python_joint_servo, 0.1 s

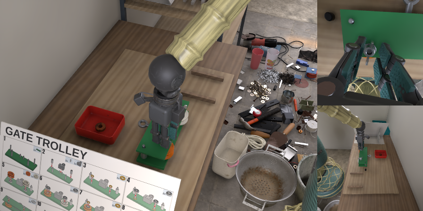R joints 143 3 49 109 -37 -53 70, 587 139 103, 0 0 -100, -6 -100 0, 26. Torso joints 412. Camera 287 699 875, 35 -61 -72, -86 -50 1
arm.servo_j([2.495, 0.045, 0.853, 1.896, -0.647, -0.920, 1.218])
arm.gripper.move(0.026)
torso.move(0.412)

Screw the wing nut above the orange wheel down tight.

arm.servo_j([2.499, 0.041, 0.849, 1.896, -0.641, -0.918, 1.235])
arm.gripper.move(0.031)
